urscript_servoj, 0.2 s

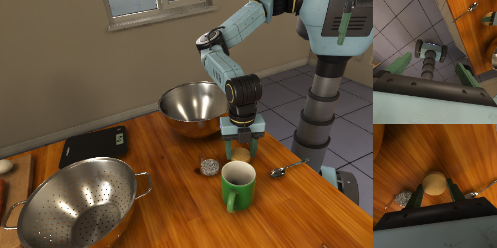R joints 65 36 -70 76 -110 90 14, 533 -253 29, 0 0 -100, -38 92 0, 58. L joints 109 16 -82 101 110 -99 87, 360 9 308, 0 0 -100, 0 -100 0, 110. Torso joints 355. Camera 1035 -167 511, -73 -36 -58, -37 92 -11
servoj([1.1398, 0.6298, -1.2151, 1.3208, -1.9268, 1.5673, 0.2360]) # right
rq_move(121) # right
servoj([1.9001, 0.2807, -1.4378, 1.7578, 1.9275, -1.7239, 1.5270]) # left
rq_move(0) # left
set_torso([0.355])

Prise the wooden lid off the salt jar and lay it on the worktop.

rq_move(80) # right
